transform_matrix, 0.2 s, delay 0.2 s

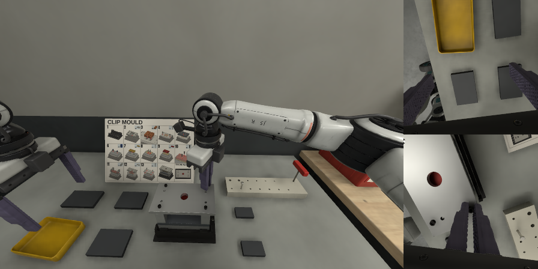R 455 -18 160, 0 0 -100, 85 -53 -1, 9. L 393 394 179, 0 0 -100, 100 -4 0, 128. Base. Camera 160 -1 527, 86 -1 -51, -1 -100 0
right matrix: 0.532 0.847 -0.004 0.455 0.847 -0.532 0.004 -0.018 0.001 -0.006 -1.000 0.160; gripper: 0.009
left matrix: 0.037 0.999 0.004 0.393 0.999 -0.037 -0.003 0.394 -0.003 0.004 -1.000 0.179; gripper: 0.128
base: 0.000 0.000 0.000

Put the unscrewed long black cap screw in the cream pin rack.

right matrix: 0.503 0.864 0.004 0.455 0.864 -0.503 0.004 -0.017 0.005 0.001 -1.000 0.166; gripper: 0.000
